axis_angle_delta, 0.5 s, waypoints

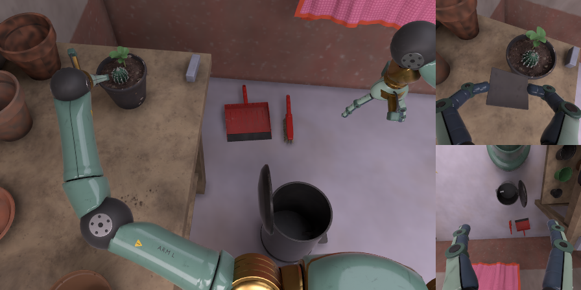R 357 -20 1163, 0 0 -100, 0 100 0, 83, tips 0 -50 96, 0 49 97. L 452 563 1079, 67 23 -71, 32 -95 -1, 36, tips 0 24 84, 0 -23 85. Camera -52 211 1716, 50 6 -86, 11 -99 -1

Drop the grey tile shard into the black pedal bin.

right position: 0.0 0.0 0.0
left position: 3.9 -18.9 -3.9; rotation: 0.02 -0.02 -1.00 3.2; gripper: 2.1; thumb: 0.0 -0.3 -0.1; index: 0.0 0.4 -0.1
